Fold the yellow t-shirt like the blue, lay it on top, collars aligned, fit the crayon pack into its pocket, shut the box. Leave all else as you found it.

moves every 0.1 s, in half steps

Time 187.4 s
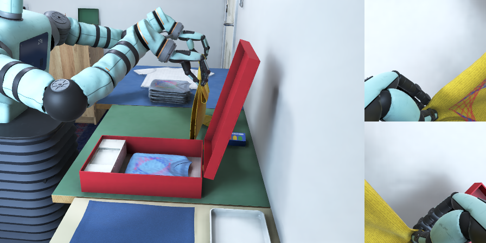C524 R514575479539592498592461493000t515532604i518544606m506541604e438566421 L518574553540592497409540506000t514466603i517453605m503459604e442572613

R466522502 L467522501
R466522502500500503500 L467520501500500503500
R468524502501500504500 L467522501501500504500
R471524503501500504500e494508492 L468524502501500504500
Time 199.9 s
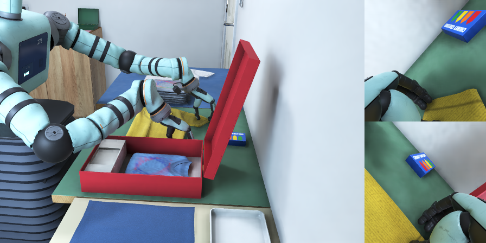C524 R500625477501600501600499494023t512522604i518557606m503557605e428593423 L522624535500600500400500507025t513480604i517442606m503443605e446589589

R493502501t500504500i500494500m500495500 L491502502m500505500
R493502501t500503499i500497499m500499499 L491502502t500496500i500505500m500503500
R493502501t501511497i499492498m500496499 L493502501t500496500m500502500
Rt501499500i500499500m500499500 Lt501491498i500508498m500504499
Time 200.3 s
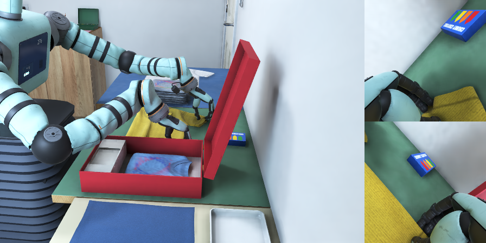C524 R499626478501600501600499494010t512529603i517550604m503553605e427594422 L521624535500600499400500507016t513475604i517446606m503447605e445589590

Rt501505499i500495499m500497500 Lt502481493i500515494m500508497
Rt502510497i500492498m500496499 Lt502480492i499515494m500508497
Ri499492497 Lt501490497i500507498m500504499
Rt501507498i500495498m500497499 Lt500496499i500504499
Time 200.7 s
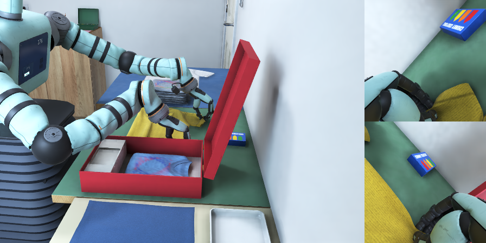C524 R499626478501600501600499493001t514534602i517546604m503549604e427594422 L521625535499600500400499507000t514466602i517454603m503453603e445589590

Rt500502500i500498500m500499500 Lt500498500i500502500m500499501
Rt500500501i500499500 Lt500499500m500500501
Rt501509497i499492497m500496499 L496500501t501490496i499508497m500503499
R496500501t502519491i499485493m501492497 L493502501t502480491i499515494m501507497
R493502501t503522489i499483492m501492497 L491502502t502478489i499516493m501508497
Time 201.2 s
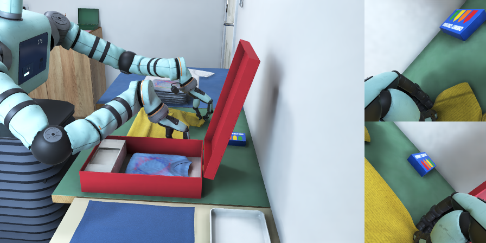C524 R498626478501600501600499493000t513535602i517546604m504547604e427594422 L520625535500600500400500507000t514466602i517454604m504455603e445589590

R491502502 L491502502i500517492
R493502501t503522489m500493497 Lt503477488i499518492m500507497
Rt503523488i499482491m500492496
Ri498481491 Lt503476488
Li499519491m500507497
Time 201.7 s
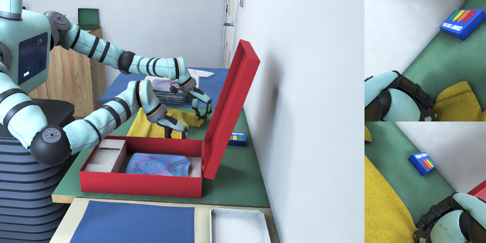C524 R498626478502600501600499493000t514535602i518546605m504546604e426594422 L520625535500600499400500507000t514466603i518455605m504458603e445590591

Rm500492497 Lt502475487
Rt502523488
Ri497481491 Li499520490m501506497
hold
Rt502524487i497480490m501492496 Lt503474486
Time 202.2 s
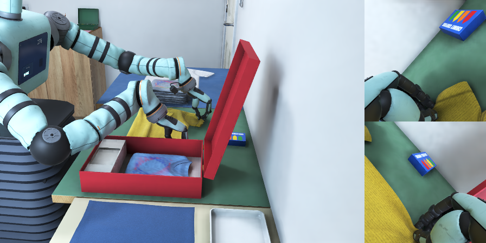C524 R498626478502600501600499493000t514535603i519546605m503545604e426594422 L520624535500600499400500507000t514466603i518455605m503459603e445590591

Lm501506497
hold
hold
Re513470487
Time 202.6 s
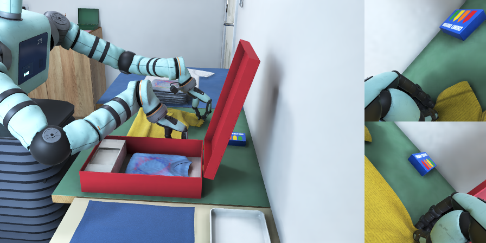C524 R498626478502600501600498493000t514535603i518546605m504545604e426594422 L520624535500600499400500507000t514466603i518455605m504459603e445590591

Re522440477
Re524432478
Re523432484
Re524434491
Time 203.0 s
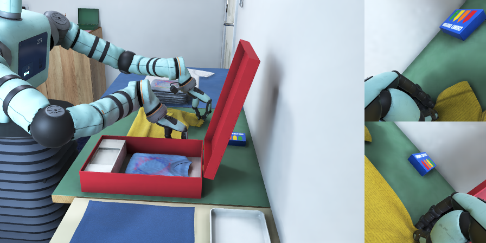C524 R498626478502600500600498493000t514535603i518546605m504545604e431580417 L520624535500600500400500507000t514466603i518455605m504459603e445590591

Re517452496
hold
hold
R497500500 L494496499502500499500
